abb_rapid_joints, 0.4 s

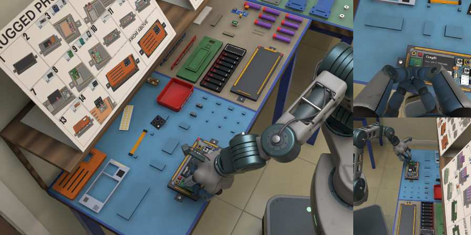R joints 78 -125 20 98 36 41 169, 511 55 64, 48 -13 -87, -78 -52 -36, 4, tips 0 -9 158, 11 0 158, 0 15 158, -14 0 158. Torso joints 463. Base. Camera 434 551 1061, 12 -58 -81, -99 -10 -8
MoveAbsJ [77.6,-125.3,20.2,97.9,36.2,41.0,169.0], vmax, fine, tool0;
g_MoveTo 4.1;
Set_thumb [0.0,-8.6,158.0];
Set_index [10.9,0.0,157.9];
Set_middle [0.0,14.5,157.6];
Set_ring [-14.1,0.0,158.2];
Set_torso [463.1];
Set_base [0.0,0.0,0.0];

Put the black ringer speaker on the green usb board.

MoveAbsJ [77.6,-130.7,16.6,101.2,39.5,43.0,171.3], vmax, fine, tool0;
g_MoveTo 0.0;
Set_thumb [0.0,-1.3,153.4];
Set_index [0.7,0.0,152.4];
Set_middle [0.0,4.4,152.5];
Set_ring [-1.9,0.0,152.1];
